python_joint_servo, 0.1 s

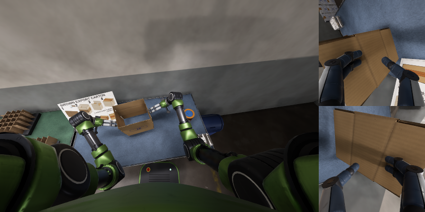R joints -13 16 84 24 -81 -111, 544 57 214, -22 84 -50, -59 29 75, 59, tips 0 -39 146, 12 38 147, -12 38 146. L joints 39 -2 112 13 -99 -129, 421 345 214, 18 -68 -71, 25 73 -64, 45, tips 0 32 146, 12 -30 147, -12 -32 146. Torso joints 768. Base. Head 0 57. Camera 103 1 960, 54 0 -84, 0 -100 0
right.servo_j([-0.230, 0.276, 1.462, 0.414, -1.408, -1.945])
right.gripper.move(0.059)
right.move_thumb(0.000, -0.039, 0.146)
right.move_index(0.012, 0.038, 0.147)
right.move_middle(-0.012, 0.038, 0.146)
left.servo_j([0.673, -0.031, 1.960, 0.231, -1.721, -2.255])
left.gripper.move(0.045)
left.move_thumb(0.000, 0.032, 0.146)
left.move_index(0.012, -0.030, 0.147)
left.move_middle(-0.012, -0.032, 0.146)
torso.move(0.768)
base.move(0.000, 0.000, 0.000)
head.move(0.000, 0.996)

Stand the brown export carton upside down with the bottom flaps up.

right.servo_j([-0.228, 0.309, 1.391, 0.415, -1.372, -1.963])
right.gripper.move(0.062)
right.move_thumb(0.000, -0.038, 0.146)
right.move_middle(-0.012, 0.041, 0.147)
left.servo_j([0.656, -0.007, 1.934, 0.228, -1.717, -2.241])
left.gripper.move(0.048)
left.move_index(0.012, -0.031, 0.147)
left.move_middle(-0.012, -0.035, 0.147)
head.move(0.003, 0.996)
